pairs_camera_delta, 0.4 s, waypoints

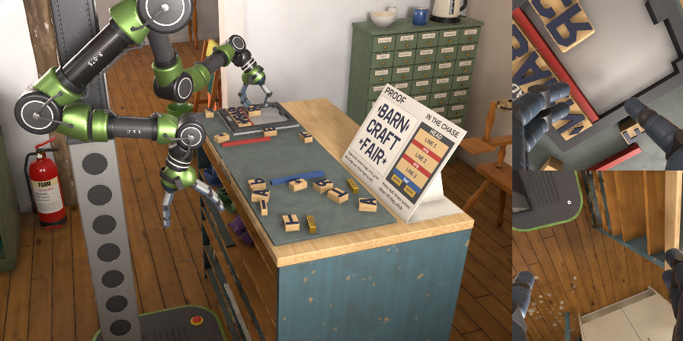R -164 112 1466, 27 83 49, 95 -32 2, 126, tips 0 -75 146, 12 74 147, -12 74 147. L 0 -258 2161, 8 83 55, 94 11 -31, 55, tips 0 36 145, 12 -36 147, -12 -36 147. Base. Camera 876, -1 -89 -47

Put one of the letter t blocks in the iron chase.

R: position x=+0 y=+0 z=+0 rotation rx=-0.1 ry=+0.1 rz=-0.2 index index_x=+0 index_y=+0 index_z=+0 middle middle_x=+0 middle_y=+0 middle_z=+0 | L: position x=+11 y=+25 z=-87 rotation rx=+11.7 ry=+36.3 rz=+16.5 grip=-1 thumb thumb_x=+0 thumb_y=+0 thumb_z=+0 index index_x=+0 index_y=+0 index_z=+0 middle middle_x=+0 middle_y=-1 middle_z=+0 | base forward=+0 left=+0 turn_left=+0.0
